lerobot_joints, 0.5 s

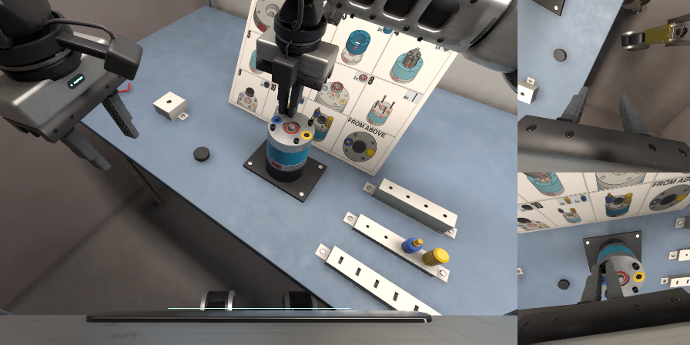R joints 84 23 -79 95 -95 99 102, 442 -54 146, 0 0 -100, -51 -86 -1, 9. L joints 106 60 -92 132 -76 93 -38, 313 199 195, 0 0 -100, -93 36 0, 50. Torso joints 382. Base. Head 0 57. Camera 110 0 441, 54 0 -84, 0 -100 0
{"right_j1.pos": 84.1, "right_j2.pos": 22.6, "right_j3.pos": -79.0, "right_j4.pos": 94.9, "right_j5.pos": -94.9, "right_j6.pos": 98.8, "right_j7.pos": 101.8, "right_grip.pos": 8, "left_j1.pos": 106.0, "left_j2.pos": 59.5, "left_j3.pos": -91.7, "left_j4.pos": 132.4, "left_j5.pos": -75.8, "left_j6.pos": 93.4, "left_j7.pos": -38.1, "left_grip.pos": 46, "t1.pos": 381.9, "forward.pos": 0.0, "left.pos": 0.0, "turn_left.pos": 0.0, "pan.pos": 0.0, "tilt.pos": 57.3}

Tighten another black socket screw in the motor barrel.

{"right_j1.pos": 83.2, "right_j2.pos": 22.3, "right_j3.pos": -77.8, "right_j4.pos": 94.9, "right_j5.pos": -95.9, "right_j6.pos": 100.0, "right_j7.pos": 147.3, "right_grip.pos": 6, "left_j1.pos": 106.0, "left_j2.pos": 59.5, "left_j3.pos": -91.7, "left_j4.pos": 132.4, "left_j5.pos": -75.8, "left_j6.pos": 93.4, "left_j7.pos": -38.0, "left_grip.pos": 46, "t1.pos": 381.9, "forward.pos": 0.1, "left.pos": 0.0, "turn_left.pos": 0.0, "pan.pos": 0.0, "tilt.pos": 57.2}
